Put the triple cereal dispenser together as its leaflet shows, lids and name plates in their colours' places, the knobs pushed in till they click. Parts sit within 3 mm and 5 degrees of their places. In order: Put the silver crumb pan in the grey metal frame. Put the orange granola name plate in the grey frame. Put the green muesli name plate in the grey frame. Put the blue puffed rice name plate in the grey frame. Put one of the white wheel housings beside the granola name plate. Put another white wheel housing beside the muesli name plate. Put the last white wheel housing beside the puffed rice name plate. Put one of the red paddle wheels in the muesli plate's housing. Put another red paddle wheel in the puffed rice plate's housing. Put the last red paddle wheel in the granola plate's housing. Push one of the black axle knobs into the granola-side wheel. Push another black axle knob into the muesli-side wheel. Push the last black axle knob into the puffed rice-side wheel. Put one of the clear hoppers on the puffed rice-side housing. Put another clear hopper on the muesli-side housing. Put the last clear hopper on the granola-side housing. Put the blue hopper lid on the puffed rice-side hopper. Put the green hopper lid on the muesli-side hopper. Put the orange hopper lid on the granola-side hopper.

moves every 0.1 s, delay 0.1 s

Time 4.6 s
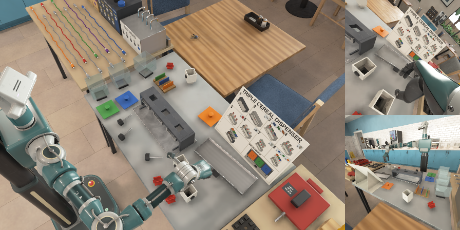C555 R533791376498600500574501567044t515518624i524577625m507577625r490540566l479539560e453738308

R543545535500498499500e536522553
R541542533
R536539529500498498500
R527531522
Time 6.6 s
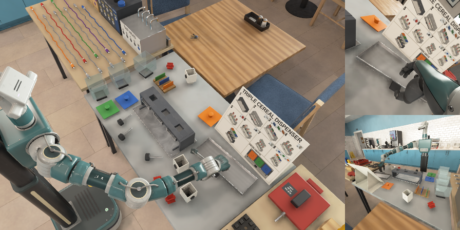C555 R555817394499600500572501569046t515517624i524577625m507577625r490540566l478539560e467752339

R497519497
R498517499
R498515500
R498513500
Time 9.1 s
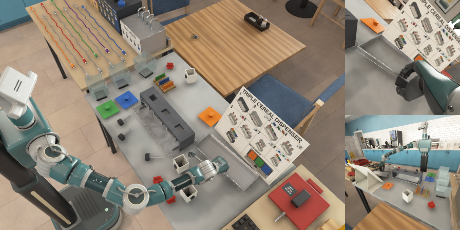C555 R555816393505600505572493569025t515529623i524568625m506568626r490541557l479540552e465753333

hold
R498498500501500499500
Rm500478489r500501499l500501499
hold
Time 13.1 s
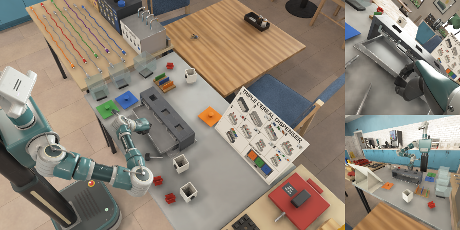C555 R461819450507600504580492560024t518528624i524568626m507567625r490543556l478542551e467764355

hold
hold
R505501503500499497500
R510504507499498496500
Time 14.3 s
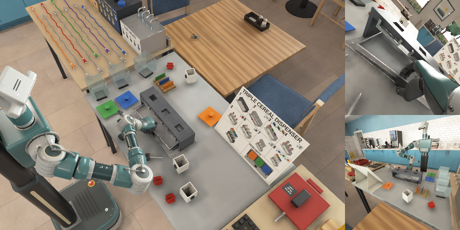C555 R468824455513599503576488563025t515527624i524567625m506566625r490543556l478542551e467765358

Ri497482494m499480491
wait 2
R499498500499501500500
R498495499498502501500e503493504
R497494500496504501500e503494508
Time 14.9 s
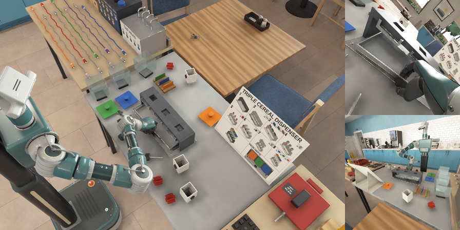C555 R468824455513599503576488563025t515527624i523567625m506567625r490543556l478542551e467765358

R496495500496505502500
R497499501497504501500
R501503502
R502505502
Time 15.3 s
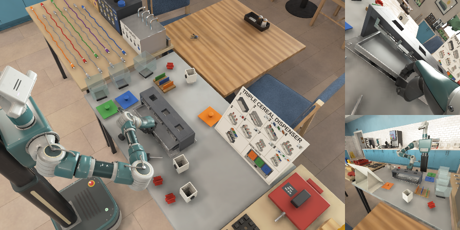C555 R467823455510599497580493560025t514528624i523567625m506567625r490543556l478542551e467764361

R501505502
R499503501499500500500
R499500501
hold
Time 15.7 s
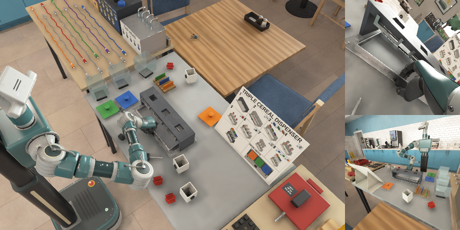C555 R468825455510599496580494559025t514527624i523567625m506567625r490543556l478542551e467764363

hold
R499501500t501520494i499490497m500489495
Rt500499500i500499500m500499500
Ri500501500m500501500
Rt500499500i500502500m500502500
Rt500499500i500502500m500502500
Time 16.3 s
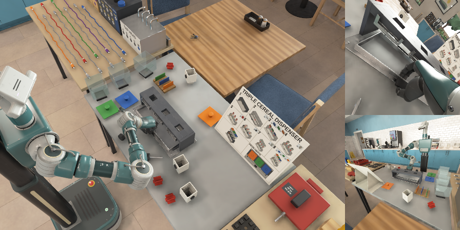C555 R468825455510599496580494559029t514525624i523568625m506569626r490543556l478542551e467765363

Rt500498500i500503500m500502500
Rt500497500i500503500m500503500
Ri500501500m500502500r500499501l500500501
R499499500501500499500r500498503l500498504
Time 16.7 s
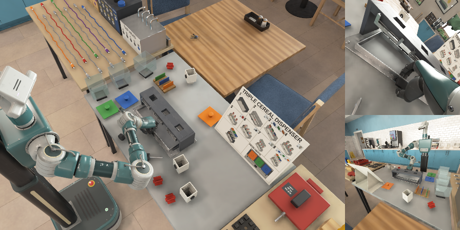C555 R468825455510599496580494559034t514523624i523572625m506572625r490543556l478542551e467765363

R499498500504500497500t501500500m500499500r500497505l501497504
R499497500507500494500i501500500r500498506l501499503
R499496500509500491500l501500502
R499495500511499489500l500500502
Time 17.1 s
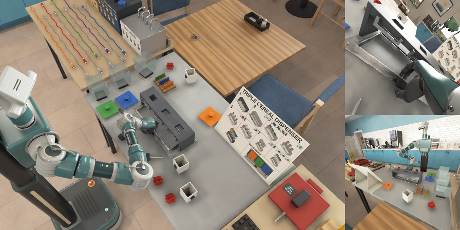C555 R468824456516599503580486559034t515522624i523571625m506571625r490540562l478540555e466766360

R499496500513499488500r500500502
R499495500513499487500r500500502l500500502e495508488
R499496501513499487500r500500502e495508491
R500496502513499486500t500502500l501500502e495509492
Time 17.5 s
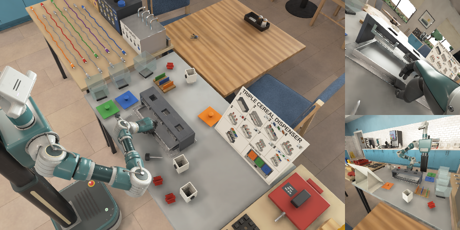C555 R469822456531593520575463555035t515521624i524571625m506571625r490540564l478540557e464770356

R502498502512500486500r500500501
R503498503511500486500
R504498504510500486500t500502500l500500501
R503499503508500488500
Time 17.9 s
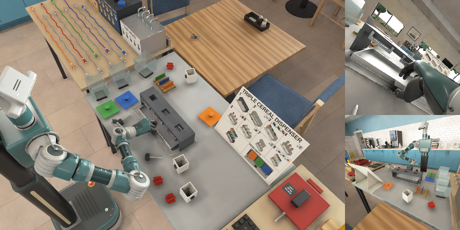C555 R471821458547581534566442548035t515522624i524571625m506571625r490540566l479539559e462775354

R502499502506500491500
R501499502504500494500t500502500
R501499502503500497500
hold
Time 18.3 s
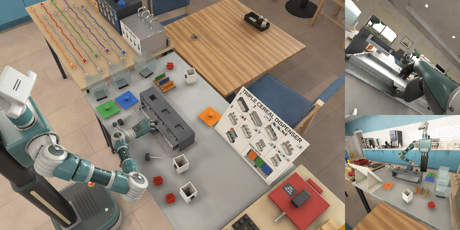C555 R472820459556572540559431542034t515522624i524571625m506571625r490540566l479539559e460777354

hold
R500500500500500499500
hold
hold
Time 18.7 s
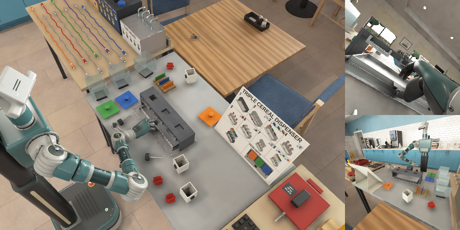C555 R472820459556572541558430542035t515522625i524571625m506571625r490540566l479539559e460777354

R494493496
R488484492t501503500e503494494
R483469489e506488491
R484457489t500499500e507485491
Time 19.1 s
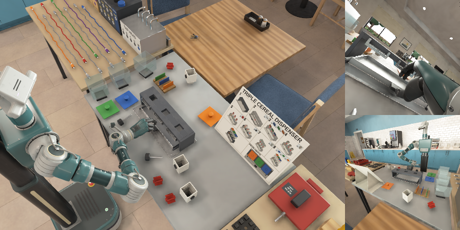C555 R469815456556572541558430542032t515524625i524571625m506571625r490540566l479539559e461775352

R489449493e508482492
R494449497e509481496
R498457500e508483499
R499470501e506488499
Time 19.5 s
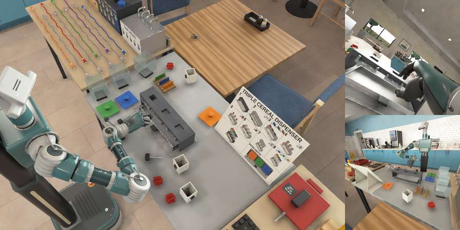C555 R466795454556572541558430542034t515523625i524571625m506571625r490540566l479539559e464768351

R499484500
hold
R499499500
hold
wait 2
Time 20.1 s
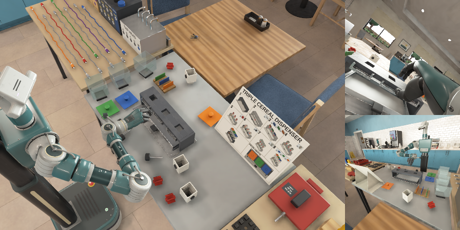C555 R467791454557572541558430542034t515523625i524571625m506571625r490540566l479539559e465767351

hold
R499500501
hold
hold
R498500500
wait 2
Re497505497
Re491516493
Re485525490
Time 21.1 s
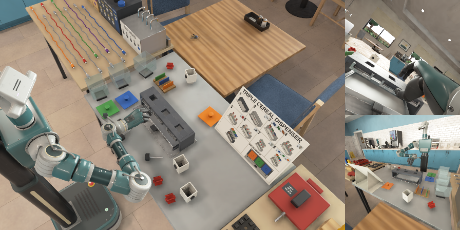C555 R466792454556572541558430542034t515523625i524571625m506571625r490540566l479539559e464769350

Re482529489
Re480529490
Re479529491
Re477528493
